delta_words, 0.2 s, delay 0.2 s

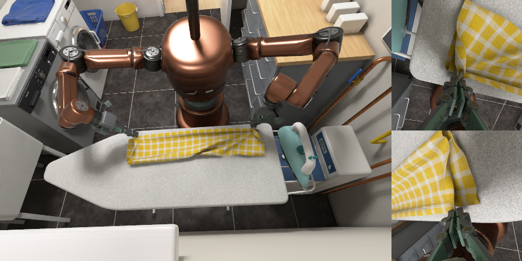R -364 812 403, 53 85 2, -85 53 2, 2. L 218 808 435, -15 99 0, -98 -15 -8, 2. Camera 1730, -7 89 45, 100 7 0

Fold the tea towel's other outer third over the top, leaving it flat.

R right 4 down 7 near 4 tipaway 1 cw 2 tipleft 10 open 23 L left 15 down 8 near 7 ccw 2 tipright 3 open 23
